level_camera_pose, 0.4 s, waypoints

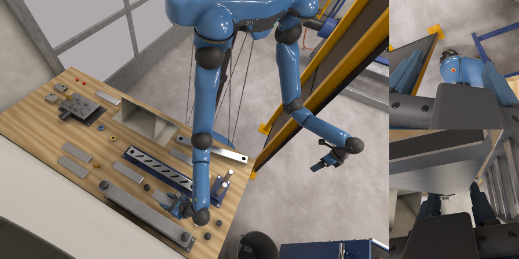R -53 969 205, -69 61 39, -51 -2 -86, 47. L 753 891 385, 0 100 0, -87 0 -49, 94. Base. Camera 1884, 7 84 54, 100 -9 0
R487742301431561539449498414047 L688723346500600500413500451094 B500500500

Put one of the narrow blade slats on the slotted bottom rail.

R492738309453585525433484427034
